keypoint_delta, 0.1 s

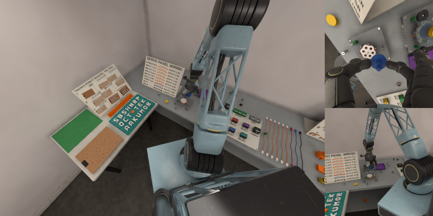R 242 763 669, 0 100 1, 84 -1 55, 37, tips 0 -31 158, 30 100 174, 0 29 160, -30 94 176. Base. Camera 872, 0 83 56, 100 0 0

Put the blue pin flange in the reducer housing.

R469521486512500506486500491t500506498i500500500m500490496r500500500 B500500500
